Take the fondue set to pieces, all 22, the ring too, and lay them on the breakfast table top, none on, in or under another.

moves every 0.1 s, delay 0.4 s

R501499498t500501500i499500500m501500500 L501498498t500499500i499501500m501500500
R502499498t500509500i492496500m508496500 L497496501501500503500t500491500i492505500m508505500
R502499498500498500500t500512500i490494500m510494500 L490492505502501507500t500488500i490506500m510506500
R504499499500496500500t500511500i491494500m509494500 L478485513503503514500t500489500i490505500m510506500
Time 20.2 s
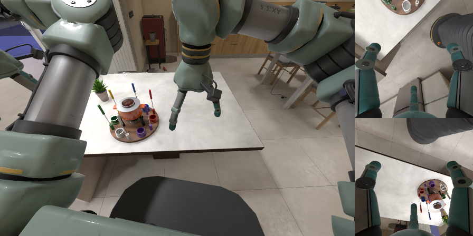C547 R512564319500600500401500516142t500418647i571541647m429541647e580521308 L393560323500600500599500484142t500582647i571459647m429459647e462512323

R506499499500494500500t500508499i491495499m509495499 L468476520504505521500t500492500i490505500m509505500
R509499499500492500500t500506500i491495500m509495500 L458463531505507531500t500494500i490505500m510506500
R510499499500490500500t500505500i491495500m509495500 L453450540506509539500t500495500i491506500m510505500
R513500499500488500500t500506500i490494500m510494500 L456439549506511546500t500495500i491506500m510505500
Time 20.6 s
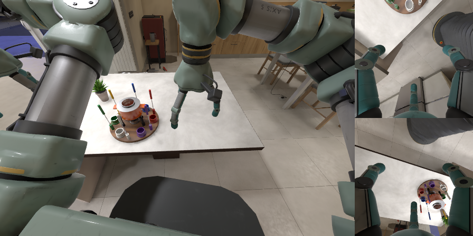C547 R513564319500600500401500515127t500428647i562536647m438536647e580521308 L391559325495600501599505484128t500572647i562464647m438464647e462512324

R514500500500486500500t500507500i490494500m510494500 L465433555506513549500t500493500i490506500m510506500
R516500500500483500500t500508500i490494500m510494500 L479431560506515550500t500492500i490506500m510506500
R517499500500481501500t500508500i490494500m510494500 L493431562505515551500t500491500i490506500m510506500
R519499499500480501500t500508500i490494500m510494500 L505433563506515551500t500492500i490506500m510506500
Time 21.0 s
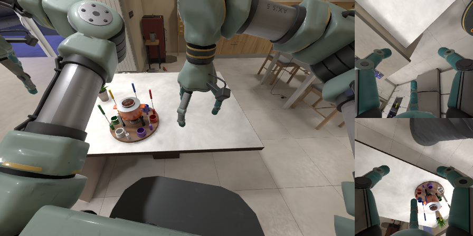C547 R515564319500600500400500505106t500436647i552530647m448530647e582520307 L375545336460591509588541477105t500564647i551470647m449470647e463517326

R520500499501479500500t500508500i490494500m510494500 L515435563507516552500t500492500i489506500m510506500
R521500500501477500500t500508500i489494500m511494500 L523439562508516553500t500492500i489506500m511506500
R522500500500476500500t500511500i489494500m511494500 L529442559509516554500t500489500i489506500m511506500
R522499500500475500500t500512500i490494500m510494500 L534447555510516555500t500488500i490506500m510506500
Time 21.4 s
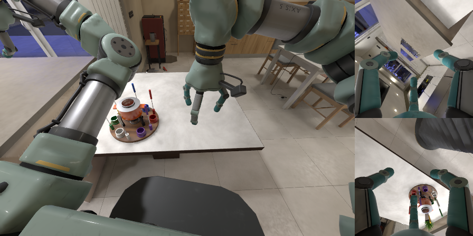C547 R521565320500600499402499481077t500447647i538522647m462522647e588520305 L366518361415546526537587469078t500553647i538478647m462478647e466537331

R523500500500474500500t500512500i495497500m505497500 L538450550509517556500t500488500i495503500m505503500
R523500500500473500500t500512500i496498500m504498500 L542457544508518558500t500487500i496502500m504502500
R524500499500472500500t500506499i498499499m502499499 L545464538506519559500t500496499i497501499m503502499
R525500499500472499500t500508497i487493495m513493495 L550475531504520561500t500491497i487507495m513508495
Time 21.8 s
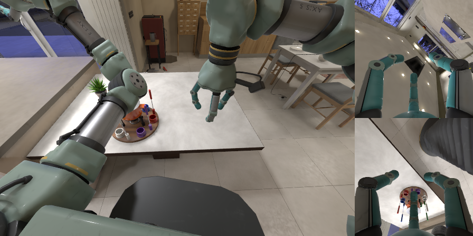C547 R529565320500600500411499454050t500460647i526515647m474515647e595519301 L374495383412485545473593477050t500540647i525485647m475485647e461560333

R525500500501472500500t500504500i499499500m501499500 L554485524501521561500t500495500i500501500m500501500
R525500500500472500500 L557499514497521562500t500491498i492505496m509505496
R526500500500471500500t500502501 L558511505494521561500t500484494i485509491m515509491
R527500500500471500500 L558525494491520560500t500501501i505497502m495497502
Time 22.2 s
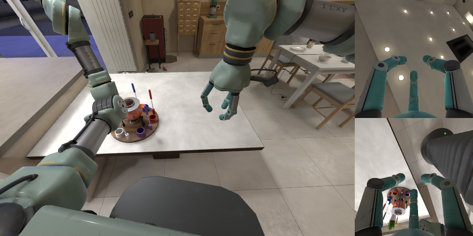C547 R537565321500600500432499427034t500471646i520512646m480512646e602518297 L391480398453432556416554495034t500530646i519489646m481489646e434578329

R527500500501472500500t500501500i501501500 L557535485489520559500e426450453
R526500500500472500500 L556544475488520557500m487492506e444448459
R526500500500472500500 L553551468487519556500t500503501e461452467
R525500500500473500500 L550556461487519554500e472455474
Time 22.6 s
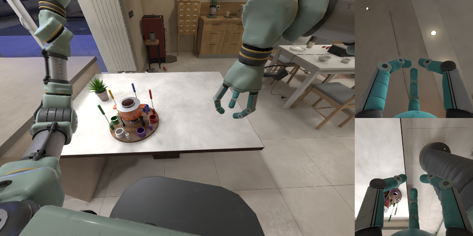C547 R546566321500600500461500408033t500475646i521512647m479512647e610517292 L414482403523426563403485517008t500516643i509495641m491495641e396573313

R524501500501474500500 L546558456487518554500e484460481
R523500500501475500500 L544559451487518553500
R522500500500476500500 L541558448488518553500
R521499500500478500500 L539558448487518553500
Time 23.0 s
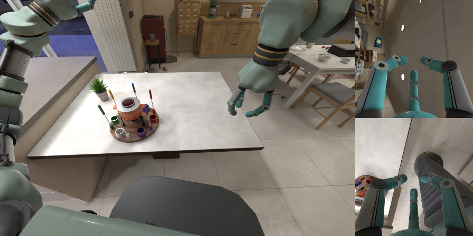C547 R555566322500600499494499400033t500475646i521513647m479512647e616517287 L435501394574468560438434542034t500525647i522488647m479488647e379557300

R520500500500479500500 L539557448487518553500
R519500500501480500500 L540557448486518553500
R518500500500482500500 L540557447486517553500
R515500500500484500500 L536554448487517551500
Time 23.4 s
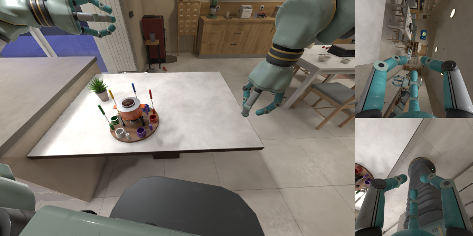C547 R563567323500600500523500403033t500475646i521513647m479512647e620517282 L449524377586529542497421561034t500525647i522487647m479488647e377545297

R513500500500486500500 L530551449488515549500
R511500499500488500500 L521543454489513544500
R509499499500490500500 L512535460491510538500
R507499498500492500500 L505525469494507530500
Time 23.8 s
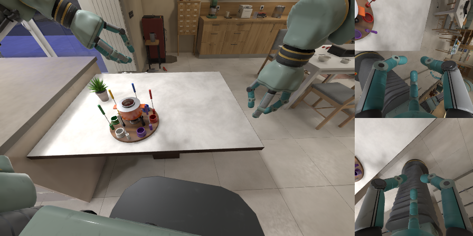C547 R569567323500600500545500411033t500475646i521513647m479512647e623517279 L462546358556581517554448566034t500525647i522487647m479488647e385532304

R504499499501495500500 L501517477496505523500
R502499498501497499500 L499509486498503515500
hold
L499500497
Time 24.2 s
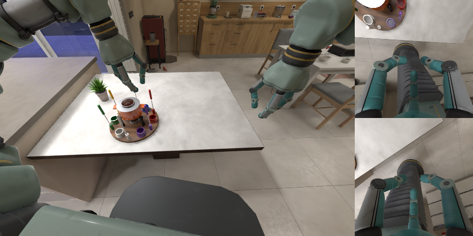C547 R572567323499600499557500417033t500475646i521513647m479512647e624517277 L466561343513599502579488561034t500525647i522487647m479488647e398521311

hold
hold
hold
hold
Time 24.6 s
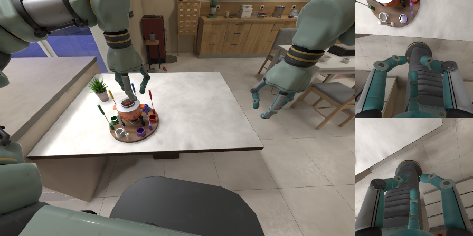C547 R573567323500600500559500419033t500475646i521513647m479512647e624517276 L465563340500600500581500559034t500525647i522488647m479488647e402518313

hold
R500498498 L500498497
hold
hold
R499498498
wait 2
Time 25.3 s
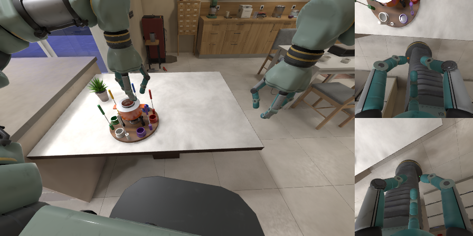C547 R573567323500600500559500419033t500475646i521513647m479512647e624517276 L466563340500600500581500559034t500525647i522488647m479488647e402518313

hold
B504505502
B509514505
B516524509
R494499503499500500500 B522533513
R493499503 B528541517
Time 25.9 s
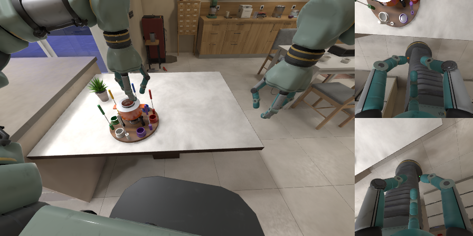C547 R572567323500600500559500419033t500475646i521513647m479512647e624517277 L465563340500600500581500559034t500525647i522488647m479488647e401518313

B532548519
B535554521
L501498497 B537558522
B539560523
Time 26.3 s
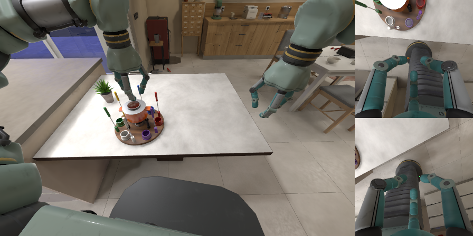C546 R571567324500600500559500419033t500475646i521513647m479512647e622517278 L465563341500600500581500559034t500525647i522488647m479488647e400518314

B540560524
B539559524
B537557522
B535553520
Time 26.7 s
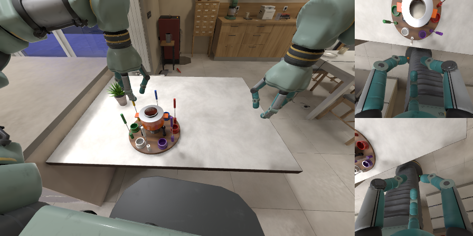C547 R572567323500600500559500419033t500475646i521513647m479512647e624517276 L466563340500600500581500559034t500525647i522488647m479488647e402518313

B531547518
B526539516
B521531512
B515522509
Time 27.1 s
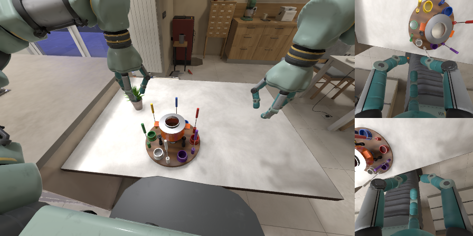C547 R573567323500600499559500419033t500475646i521513647m479512647e625517275 L466563340500600500581500559034t500525647i522488647m479488647e403518312

B508512505
hold
hold
hold
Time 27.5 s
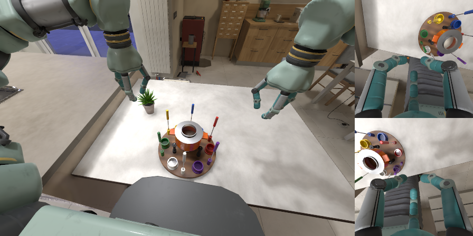C547 R573567322500600499559500419033t500475646i521513647m479512647e626517274 L466563339500600500581500559034t500525647i522488647m479488647e404517311

hold
hold
hold
hold
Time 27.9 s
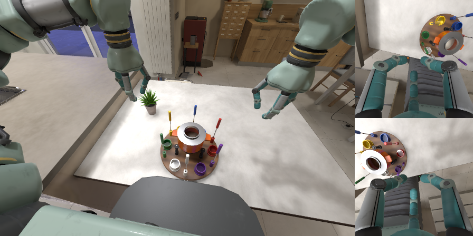C547 R573567323500600500559500419033t500475646i521513647m479512647e624517276 L466563339500600500581500559034t500525647i522488647m479488647e402518313

hold
hold
R496498506 L509498505
R489499516 L517501514
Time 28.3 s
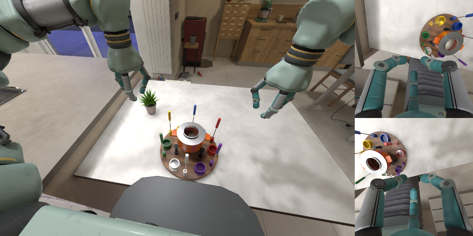C547 R572567323500600500559500419033t500475646i521513647m479512647e625517276 L466563340500600500581500559034t500525647i522488647m479488647e402518312

R481508528 L527511525
R477519536 L532524531
R475530539 L535534533
R475536538 L535540532
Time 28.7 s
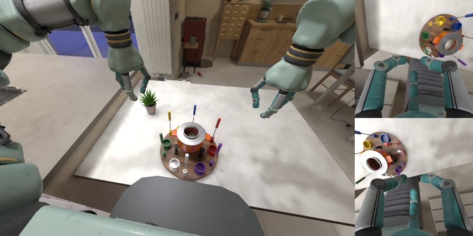C547 R571567325500600500559500419033t500475646i521513647m479512647e623517279 L468563342500600500581500559034t500525647i522488647m479488647e405517315

R477540534 L533543528
R479542531 L531545525
R481544527 L527548522
R484546523 L523550519
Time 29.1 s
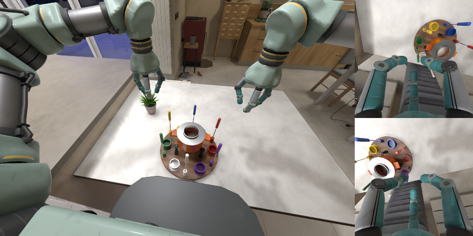C547 R563576338500600499559499419033t500475646i521513647m479512647e614521289 L480573353500600499581501559034t500525647i522488647m479488647e417522322

R489542515501500500500 L516546514
R493534508 L509537508
R497520502 L504522502
L501509499
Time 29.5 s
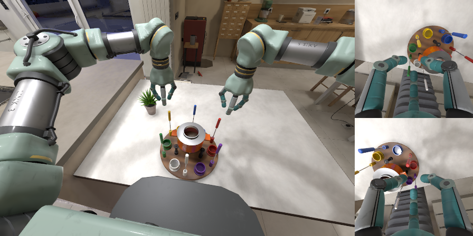C547 R556589348500600499559499419033t500475646i521513647m479512647e608528297 L489588361500600499581501559034t500525647i522488647m479488647e425530328

R500501498501500500500
hold
hold
hold
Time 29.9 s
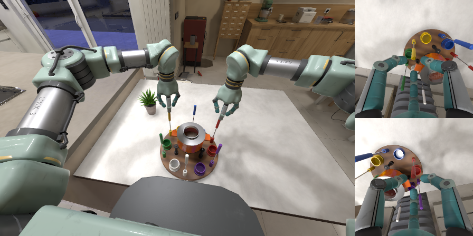C547 R554601351500600500559500419033t500475646i521513647m479512647e604536301 L492601364500600500581500559034t500525647i522488647m479488647e430539330

hold
R499498499 L499499499
R499498499
hold
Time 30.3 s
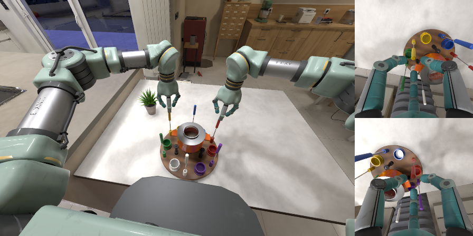C547 R554601351500600500559500419033t500475646i521513647m479512647e605536302 L492601364500600500581500559034t500525647i522488647m479488647e430539331

L499499499
L499499499
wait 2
R500508499t500501500i498499499m502499499 L500508499t500499500i497501499m502501499
R499517499t500505498i493496497m507496497 L499517499t500494498i492504497m507504497
R499526499t500504500i496498500m504498500 L499525499t500495500i495503500m504502500
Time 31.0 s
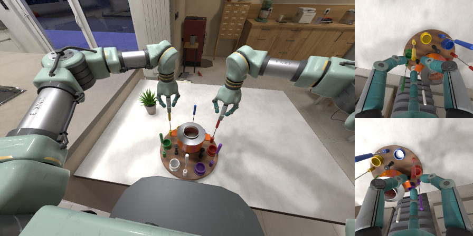C547 R554601352500600500559500419033t500475646i521513647m479512647e604536302 L492601364500600500581500559034t500525647i522488647m479488647e430539331

R499525499t500508501i494497501m506497501 L499525499t500492501i494504501m506503501
R500519499t500509501i493496501m507496501 L500519499t500490501i493504501m508504501
R500511499t500502500i499499500m501499500 L500512498t500497499i496502498m504502499
R500504498t500506497i492495496m509495496 L500504498t500492496i488507494m511507495
R500501498t500502500i498499500m502499500 Lt500499500i499501500m501501500
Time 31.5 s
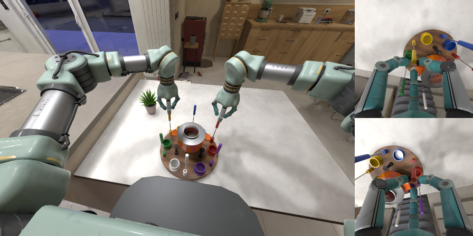C547 R554607352500600500559500419024t500479646i517510645m483510646e604541303 L492607365500600500581500559024t500520646i517490646m483490646e430544331

Rt500506498i493496497m507496497 Lt500493498i493504497m507504497
Rt500510495i488493493m512493493 Lt500488495i487507493m514508492
Rt500514493i483490489m517490489 Lt500485492i482510488m518510488
R499497499 L500498499i483510489
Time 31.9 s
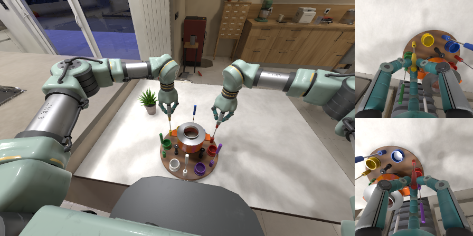C547 R554612352500600500559500419010t500486645i511507645m489506645e605543303 L492612364500600500581500559009t500513645i510494645m489494645e430546331

R499488499 L500489499
R499477499i485490490 L500477498m516510489
R500462499 L500462498
R501455498501500500500 L499454498
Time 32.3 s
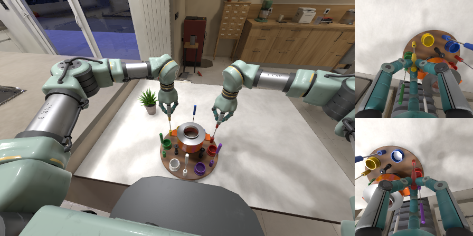C547 R554612352500600500559500419007t500488645i510506645m490506645e605543303 L492612365500600500581500559007t500512646i510494645m490494645e430546331

R503460498503500502500 L497460500503500497500
R505474501507500505500 L495474502505500493500
R506495515511500508500 L497496514508500488500
R506511530515500511500 L501512527511500485500
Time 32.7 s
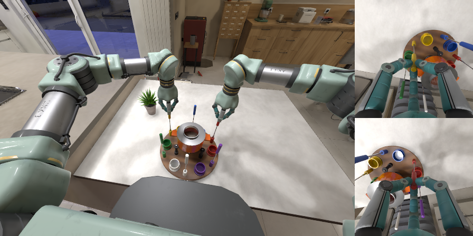C547 R554606352500600500559500419007t500488645i510506645m491506645e604539302 L492606364500600500581500559007t500512646i510494645m490494645e430542331

R505527540517500513500 L504527535512500483500
R506537541518500513500 L503536536513500482500
R507542533519500513500 L500542529514500481500
R509544521519500513500 L495544519514500481500
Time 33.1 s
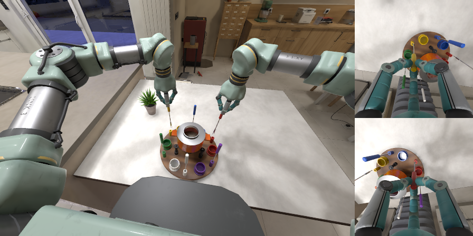C547 R555596355493599510558512420007t500488645i510506645m491505645e609537299 L491596368509599507580488558007t500512646i510494645m490494645e423540330

R512544508520500514500 L489544508514500481500
R514544497520500514500 L484543500514500481500
R516543488519501514500 L481543493514500481500
R516542483519500514500 L479541488514500481500
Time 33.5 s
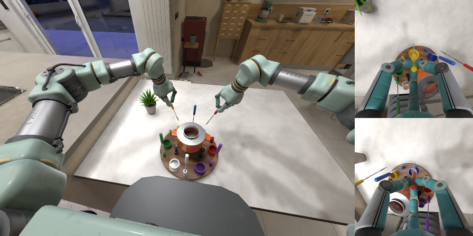C547 R557609369478593530555537425007t500488646i510506645m491505645e616553295 L493609380530593522575463555007t500512646i510494645m490494645e415557326

R516538480518500513500 L479538485514500482500
R516536479517500512500 L479535484512500483500
R515535478512500509500 L479536484509500488500
R516540477508500506500t500510495i488493493m512494493 L478539484505500492500t500490495i487507493m512508493
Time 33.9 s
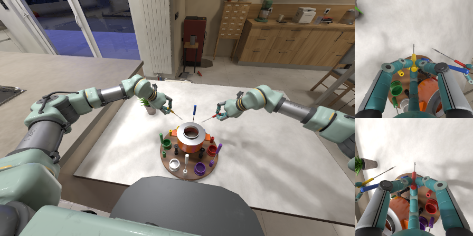C547 R561624369464579550546561436007t500488646i510506645m491505645e626572282 L488624381550579536564439546007t500512646i510494645m490494645e400575316

R515547478t500503499i496497498m504498498 L479546484t500497499i495502498m504503498
R514553479t500499500i501500500m499500500 L481552485t500501500i501500500m499500500
R510549484t500498500 L486549488t500502500i501500499m499500499
R506540489t500499500i499499499m501499499 L491540492t500501500i499501499m501501499
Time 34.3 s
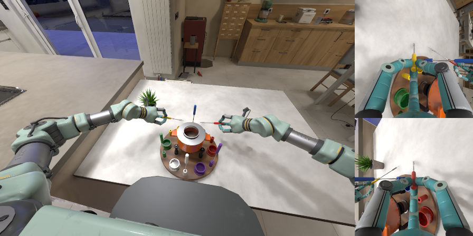C547 R566635364455564562538577448007t500488645i510506645m491505645e631583270 L482635377562564545552423538007t500512646i510494645m490494645e392585306

R503526494t500499500i500500499m500500499 L495526496t500501500i500501499m501500499
R501516497t500493500i505502499m495503499e495504505 L498516497t500506500i504498499m496498499
Rt500488501i510505500m490506500e497500505 L499507498t500513501i510494500m490495500
Rt500489501i510505501m490506501 Lt500513500i511494500m489495500
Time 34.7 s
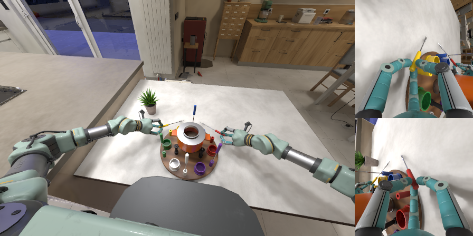C547 R571653357453561564536579450011t500487646i512508646m489507646e632591262 L475653372564562546550421536012t500513646i512493646m488492646e390593299

Rt500495501i505503501m494504501 Lt500506500i507496501m494497501
Rm498501501 Lt500501500i502499501
hold
hold
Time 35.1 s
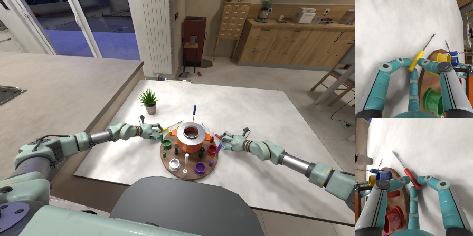C547 R572661356453561564536579451027t500478646i518511645m482510645e630593263 L474661371564561546550421536027t500522646i518490645m482489646e391596298

hold
hold
R498498498 L501498498
hold
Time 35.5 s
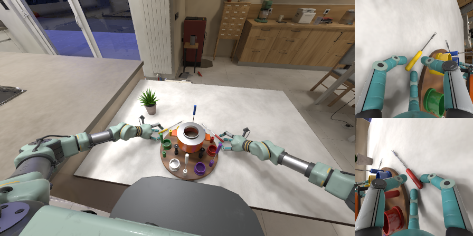C547 R572661356453561564536579450034t500475647i522513646m479513647e630593263 L474661372564562546550421536035t500525646i522488647m478487646e391596298

L501498498
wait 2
R500486499 L500486499
R499472498499500499500 L500472499500500501500
R498453496495500496500 L501454497497500505500
R494444493491500493500 L503445494494500509500
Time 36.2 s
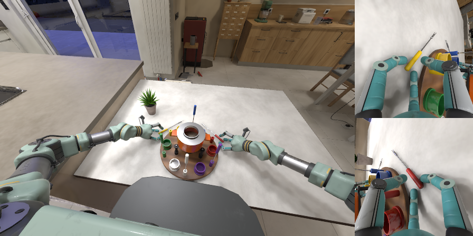C547 R572661356454561564536579450034t500475647i522513646m479513647e630593262 L474661371564562546550421536035t500525646i522488647m478487646e391596298

R491437489487500491500e510459516 L504439490491500513500
R487439484485500489500e506455522 L505439486489500515500
R485442479483500488500 L506442481488500517500
R483446476482500487500 L507446477487500518500
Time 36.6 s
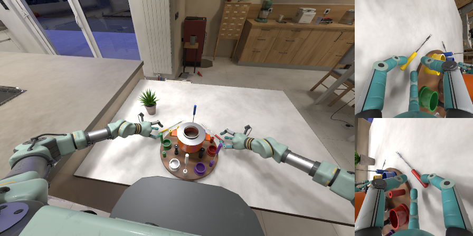C547 R572651355455564562538577448034t500475647i522513646m479512647e633587262 L474651371562564545552424538035t500525646i522488647m478487646e388590299

R481450473481500487500 L508450474487500518500
R479453471481499487500 L509453471486500518500
R477455469481499487500 L510456467486500518500
R476457467481499487500 L511458464487500518500e530454529
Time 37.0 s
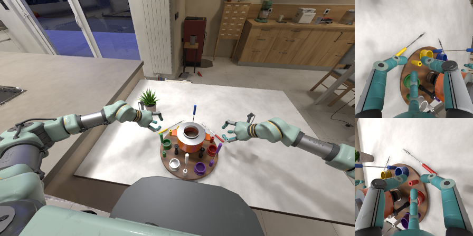C547 R568630350465579550546561436034t500475647i522513646m479512647e635572269 L475631366549580536564439547035t500525646i522488647m478487646e389576307

R474459464481500487500 L512461460487500518500e532455527
R472461460482500487500 L513463457487501517500
R470465457483500488500 L515466452487501517500
R470472457485499489500 L515471450488501515500
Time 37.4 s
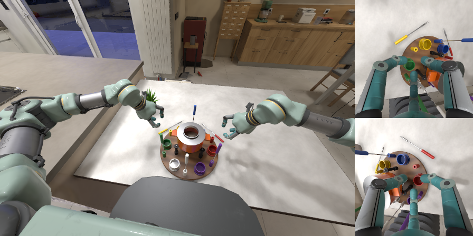C547 R561615339478593530554537425034t500475647i522513646m479512647e630557281 L478615356530593523575462555035t500525646i522488647m478487646e396561316

R475486464487500492500 L513483455490500513500
R482498473491500494500 L510495465493500509500
R490504485 L506501480496500505500
hold
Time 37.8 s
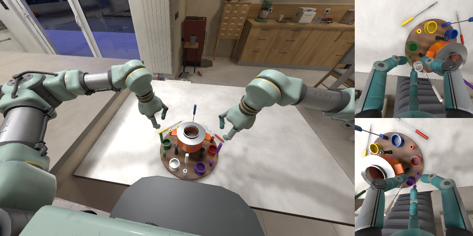C547 R552601325493599511558513419034t500475647i522513646m479512647e619543292 L482602340510599509580487558035t500525646i522488647m478487646e408546324

L501500497
hold
hold
R500499498
